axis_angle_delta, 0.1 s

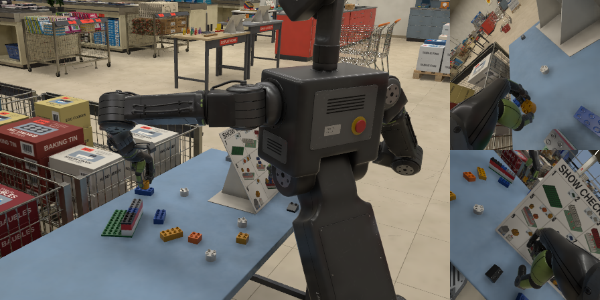R 310 -117 99, 0 0 -100, 71 71 0, 26, tips 16 18 106, 16 76 108, 6 43 74, -10 40 67, -21 39 60. L 528 316 87, 0 0 -100, -64 77 0, 24, tips 16 -27 124, 24 -66 126, 6 -66 125, -10 -43 56, -22 -42 51. Base. Camera -860 770 748, 82 -45 -35, -48 -88 2

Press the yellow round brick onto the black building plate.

right position: 0.0 -0.1 0.0; gripper: 2.7; thumb: 0.1 -0.1 0.0; index: 0.0 0.0 0.0; middle: 0.0 0.0 0.0; ring: 0.0 0.0 0.0; little: -0.1 0.1 -0.1
left position: 0.0 -0.1 0.0; rotation: 0.98 0.04 -0.18 0.1; gripper: 0.9; thumb: 0.3 -2.2 -0.7; index: -0.2 1.3 -0.4; middle: 0.1 0.9 -0.3; ring: 0.0 0.0 0.0; little: 0.0 0.0 0.0
base: 0.0 0.0 0.0
